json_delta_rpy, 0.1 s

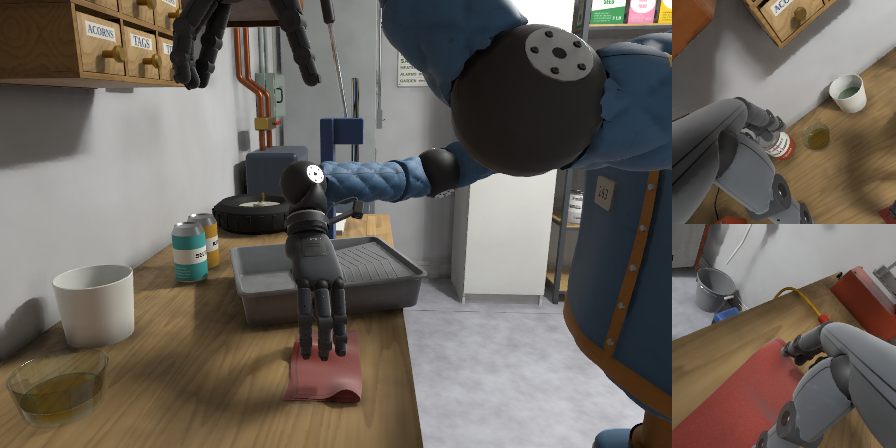R 525 15 52, 2 3 -100, -27 96 2, 96, tips 17 -13 122, 29 104 124, 6 107 125, -18 107 121. L 582 138 394, 0 0 -100, -100 0 0, 96, tips 17 13 122, 29 -106 123, 6 -107 125, -18 -107 121. Camera 460 645 365, 7 -97 -24, -100 -7 -1

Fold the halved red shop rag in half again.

{"right": {"position": {"x": 1.4, "y": 0.4, "z": -4.4}, "grip": 0.99, "thumb": {"thumb_x": -0.1, "thumb_y": 9.2, "thumb_z": 2.0}, "index": {"index_x": -0.4, "index_y": -3.9, "index_z": 1.4}, "middle": {"middle_x": 0.0, "middle_y": -3.9, "middle_z": 0.2}, "ring": {"ring_x": -0.1, "ring_y": -3.2, "ring_z": 0.1}}}
